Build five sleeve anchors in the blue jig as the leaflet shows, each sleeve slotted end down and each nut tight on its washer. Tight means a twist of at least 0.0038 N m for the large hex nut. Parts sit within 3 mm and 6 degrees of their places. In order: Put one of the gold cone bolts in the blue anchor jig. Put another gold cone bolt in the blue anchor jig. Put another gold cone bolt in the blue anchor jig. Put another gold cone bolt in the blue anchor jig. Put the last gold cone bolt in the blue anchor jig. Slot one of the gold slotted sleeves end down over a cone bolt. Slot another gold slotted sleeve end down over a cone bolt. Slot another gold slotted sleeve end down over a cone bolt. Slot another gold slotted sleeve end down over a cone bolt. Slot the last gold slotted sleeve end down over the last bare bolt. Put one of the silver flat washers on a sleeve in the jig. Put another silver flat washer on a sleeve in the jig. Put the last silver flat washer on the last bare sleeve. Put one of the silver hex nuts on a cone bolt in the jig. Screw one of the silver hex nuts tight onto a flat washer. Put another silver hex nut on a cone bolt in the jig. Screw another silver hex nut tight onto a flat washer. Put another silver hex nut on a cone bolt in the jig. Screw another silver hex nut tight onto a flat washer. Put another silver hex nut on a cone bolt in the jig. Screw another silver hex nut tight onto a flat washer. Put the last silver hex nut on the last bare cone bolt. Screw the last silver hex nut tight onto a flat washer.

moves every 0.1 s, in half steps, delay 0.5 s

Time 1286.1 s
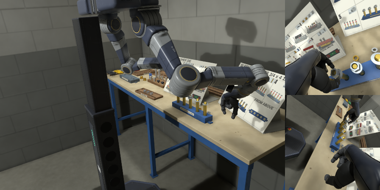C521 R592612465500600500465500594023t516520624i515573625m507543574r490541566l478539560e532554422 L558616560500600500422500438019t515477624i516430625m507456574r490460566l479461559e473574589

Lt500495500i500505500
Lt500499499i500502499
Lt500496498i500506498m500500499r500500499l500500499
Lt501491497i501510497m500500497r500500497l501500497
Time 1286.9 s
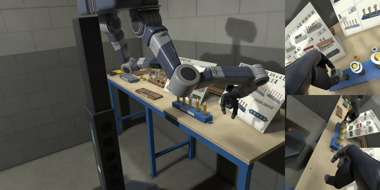C521 R592612465500600500465500594023t516520624i515573625m507543574r490541566l478539560e532554422 L558616560500600501422500438010t515471625i515435626m506456574r490460566l479461560e473574589

L496500501500552500500m500500497r500500497l500500498e468498528
L496500501498566500500
L497500503498576500500m500500497r500499497l500499498e479478558
L498500500500582500500
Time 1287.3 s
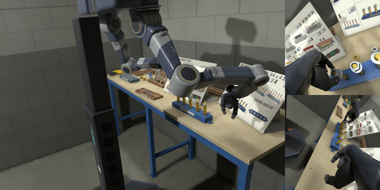C521 R592612465500600500465500594023t516520624i515573625m507543574r490541566l478539560e532554422 L558616560500600501422500438009t515471624i515437625m506456571r490460563l479461557e473574589

L496500501500586500500m500500497r500499498l500499498
L496502499498586500500e534422593
L496502501499582502500
L497500503499578502500m500499499r499499499l500499499
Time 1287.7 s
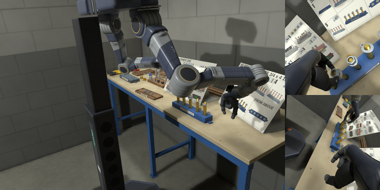C521 R592612465500600500465500594023t516520624i515573625m507543574r490541566l478539560e532555422 L558616559500600501404500472009t515471624i515437625m506456567r490460560l479461554e466574594

L499500502498574500500
L499502502500574500500
L498500500500578500500
L496500499499582502500
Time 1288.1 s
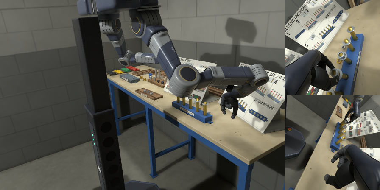C521 R592612465500600500465500594023t516520624i515573625m507543574r490541566l478539560e532554422 L558616559500600501409500542009t515471624i515437625m506456564r490459557l479459552e472557617

L496502499499586502500
L498500499498588500500
L498500499498586500500
L496502499500584502500e583472444
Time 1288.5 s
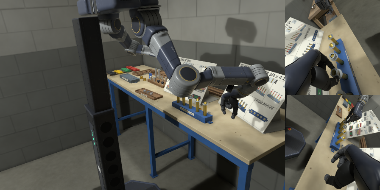C521 R592612465500600500465500594023t516520624i515573625m507543574r490541566l478539560e532555422 L558616560500600501441499581010t515471624i515437625m506455563r490458556l478458551e480548621

L496500499502580501500
L498500499500572502500
L496500499500562502500
L496500499500550500500
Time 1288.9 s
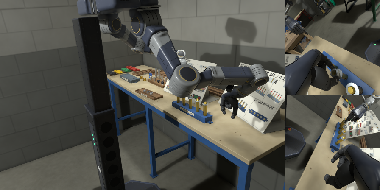C521 R592612465500600500465501594023t516520624i515573625m507543574r490541566l478539560e532555422 L558616560501600500501500600010t515470624i515437625m506455563r490458556l478458551e493546614

L496500499500538500500t500493498i501507498
L496500501502522501500t500498500i500502500
Lt500501500i500499500
Lt500502500i500498500
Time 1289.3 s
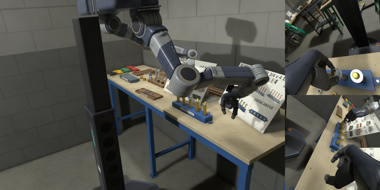C521 R592613465500600500465500594023t516520624i515573625m507543574r490541566l479539560e532555422 L558616560500600500557500582009t515470624i515437625m506455563r490458556l478458551e508540602

Lt500503500i500497500
Lt500505500i500494500m500500501r500500501l500500501
L496498499t501508500i500491500m500502504r500502503l500501504
Lm500500506r500501506l500501503
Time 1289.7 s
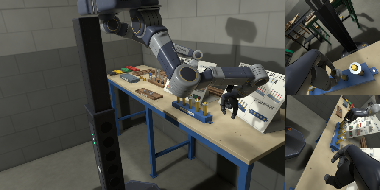C521 R592612465500600500465500594023t516520624i515573625m507543574r490541566l478539560e532555422 L558616560500600500578500562010t515471624i515436625m506455563r490458556l478458551e514539594

Lt500505500m500500506r500501504l501502505
Lt500502500m500500506r500500503l500500503
L496498501500492498500m500501505r500500502l500500503
L496498501500468498500r500500502l500500502e483502531
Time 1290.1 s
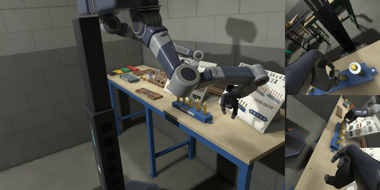C521 R592612465500600500465500594023t516520624i515573625m507543574r490541566l478539560e532555422 L558617560499600501578500562017t514475624i515431625m506455564r490458557l478458551e514539594

L496498501500442500500r500500502
L496498501500424500500m500500501r500500502
L496500501500412498500r500500502l501500501e428526568
L496498501500408498500
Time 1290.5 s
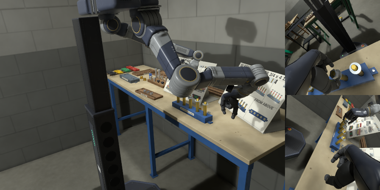C521 R592612465500600500465500594023t516520624i515573625m507543574r490541566l478539560e532555422 L558617560500600501578500563025t515481624i515425625m506456572r490460562l478460557e514539595

L496498501500406500500e416526555
L496498499500404500500l500501501
L498498500500406498500e427514538
L498500500500414498500e438514525
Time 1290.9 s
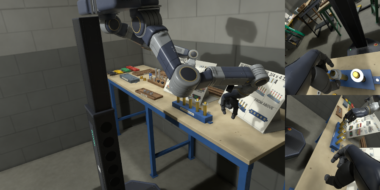C521 R592613465500600500465500594023t516520624i515573625m507543574r490541566l478539560e532554422 L558617559500600501540499591025t515481624i515425625m506457574r490460565l478460558e502543608

L496500499498420499500e444530505
L496498499498422500500e448540490
L498498499500424500500
L500500500502424500500
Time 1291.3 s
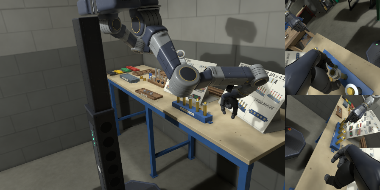C521 R592612465500600500465500594023t516520624i515573625m507543574r490541566l479539560e532555422 L558617560499600502478498598025t515481624i515425625m506457574r490460566l479460559e488547617

L500500502502418500500
L499498502502410500500
L499500502502406500500
L497502503502406500500t500499500i500501500e508546410
